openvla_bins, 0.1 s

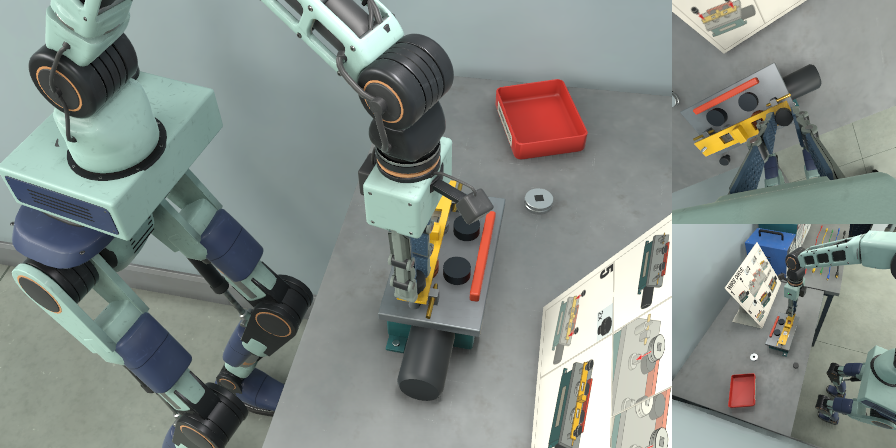R 89 58 920, 9 66 74, -44 70 -57, 28. Camera 862, -10 -66 -74

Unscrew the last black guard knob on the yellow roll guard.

128 128 128 124 102 99 0
